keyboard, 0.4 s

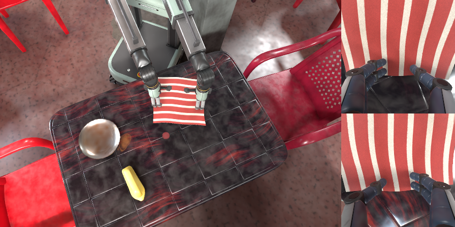R -56 1121 487, 14 99 -2, -6 -1 -100, 50, tips 0 -33 145, 12 33 146, -12 35 146. L 150 1123 473, 0 100 -1, 7 1 100, 50, tips 0 34 145, 12 -33 147, -12 -32 147. Camera 1860, 0 94 34, 100 0 0

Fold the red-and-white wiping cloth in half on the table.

R> a3 f1 w10 i1 e3 j5 middle 0 -1 0 L> a5 r1 e3 middle 0 -1 1
